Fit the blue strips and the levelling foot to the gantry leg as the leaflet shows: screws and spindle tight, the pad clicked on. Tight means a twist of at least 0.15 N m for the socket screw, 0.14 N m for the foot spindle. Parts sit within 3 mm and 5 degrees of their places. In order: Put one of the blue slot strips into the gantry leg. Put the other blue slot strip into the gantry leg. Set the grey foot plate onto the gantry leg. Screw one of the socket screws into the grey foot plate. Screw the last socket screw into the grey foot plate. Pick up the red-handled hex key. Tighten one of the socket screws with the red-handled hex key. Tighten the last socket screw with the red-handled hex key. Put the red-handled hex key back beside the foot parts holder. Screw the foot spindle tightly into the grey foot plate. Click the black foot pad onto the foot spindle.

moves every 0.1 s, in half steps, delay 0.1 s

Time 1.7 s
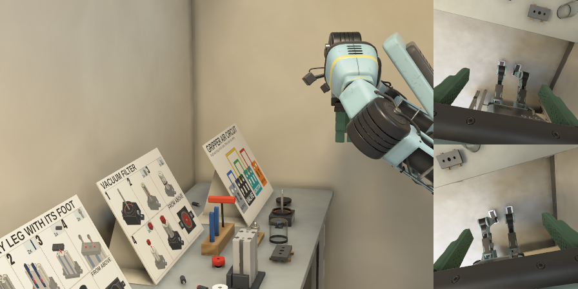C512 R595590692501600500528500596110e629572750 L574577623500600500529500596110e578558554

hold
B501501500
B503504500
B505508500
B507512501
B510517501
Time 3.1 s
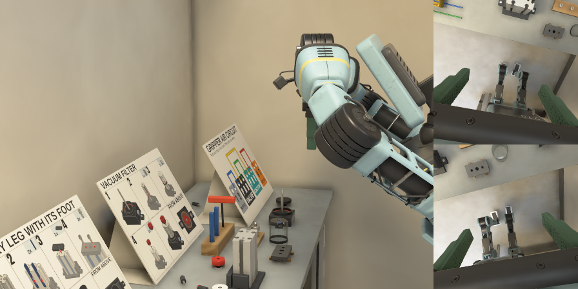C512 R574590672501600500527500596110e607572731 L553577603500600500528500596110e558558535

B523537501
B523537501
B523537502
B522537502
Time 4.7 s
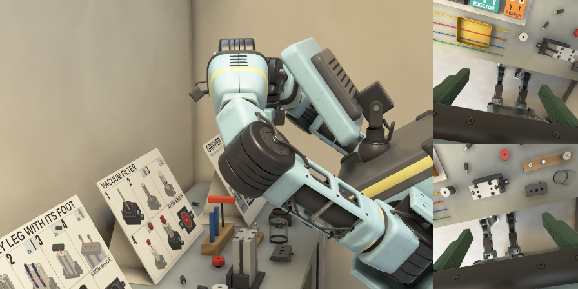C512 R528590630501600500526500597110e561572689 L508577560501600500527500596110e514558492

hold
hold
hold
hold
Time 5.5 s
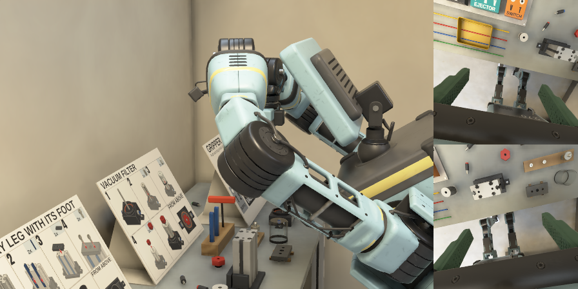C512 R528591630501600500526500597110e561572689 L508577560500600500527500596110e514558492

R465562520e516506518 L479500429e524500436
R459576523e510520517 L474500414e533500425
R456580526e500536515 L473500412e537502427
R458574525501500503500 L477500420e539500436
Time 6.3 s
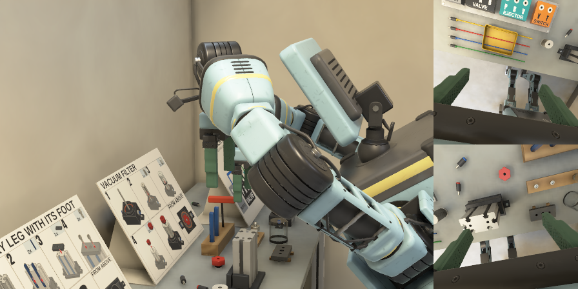C512 R514617638500600500526500597110e562581694 L500577531500600500527500596110e525558468

hold
hold
R490508517500502500460
R477516538500502500460
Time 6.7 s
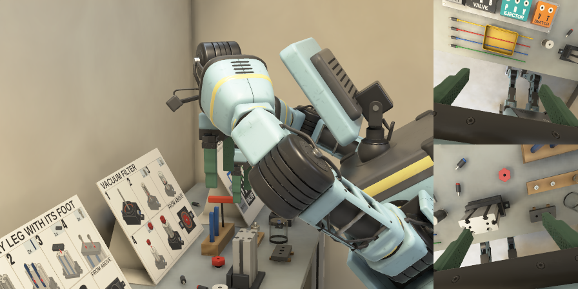C512 R513617638500600500526500597110e562581694 L499577531500600500527500596110e526558468

R463524558500500500460
R453532571500500500460
R451538577500500500461
R450540578
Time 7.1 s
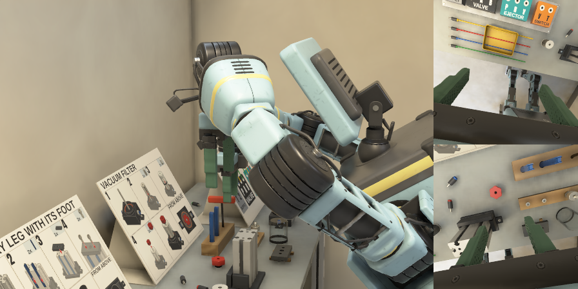C512 R504623652500600500527500596051e563586697 L499577531500600500527500596110e526558468

R452542573
R458540565
R470532548
R480522530502500501500
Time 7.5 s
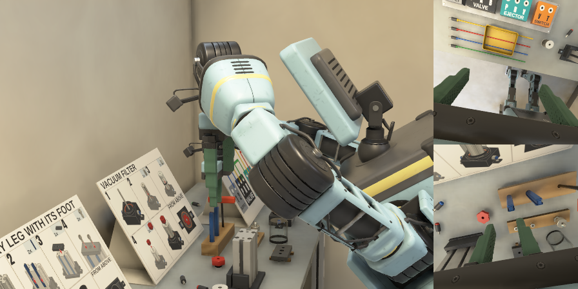C512 R495632667500600499527501596034e563591698 L499577531500600500527500596110e526558468

R489510515
hold
hold
hold
R498516499500500500496
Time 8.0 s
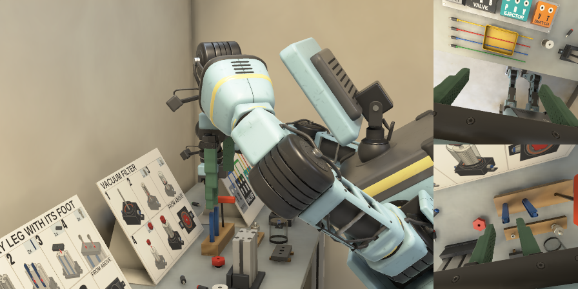C512 R493634670500600500527500596034e563593698 L499577531500600500527500596110e526558468

R498532499
R498534499e501508503
R498524499
R500512500
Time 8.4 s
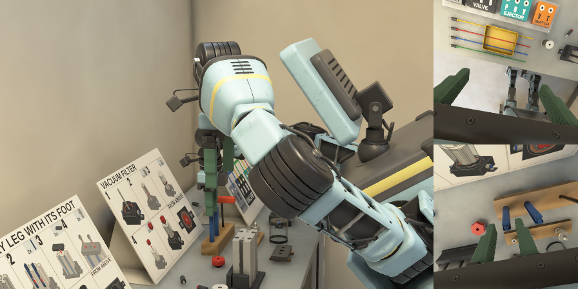C512 R492640670500600500527500596030e563594698 L499577531500600500527500596110e526559468

hold
hold
R500500500500500500470
hold
hold
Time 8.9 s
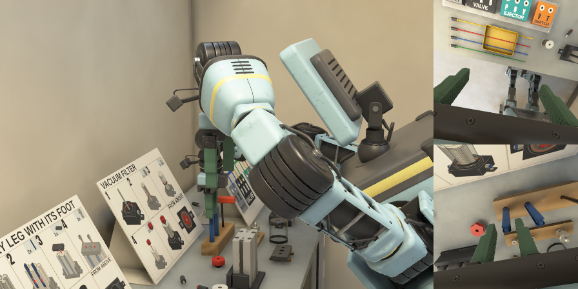C512 R492641670500600500527500596030e563595699 L499577531500600500527500596110e526559468

hold
hold
hold
R500476500
R500450500
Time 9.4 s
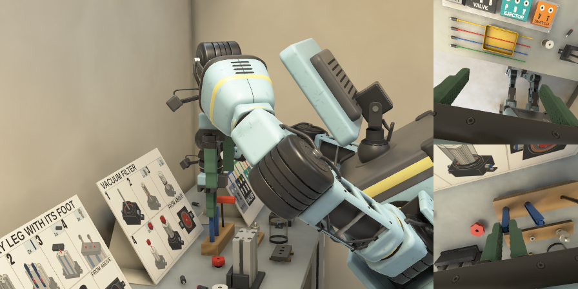C512 R492641670500600500527500596012e563595699 L499577531500600500527500596110e526559468

R500424500
R502408496
R506400487e495448482
R511400474e499432478
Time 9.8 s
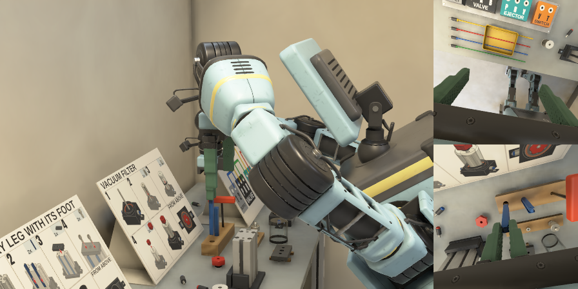C512 R493626670500600500526500596012e562588697 L499577531500600500527500596110e526559468

R523416449e501438478
R532436427
R537464411
R539486406
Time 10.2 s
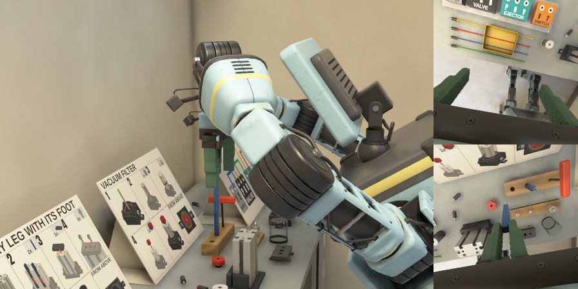C512 R497607659500600500526500596012e562576692 L500577531500600500527500596110e526558468

R541500402
R542504400
R544506401e482482472
R543506403e482480470
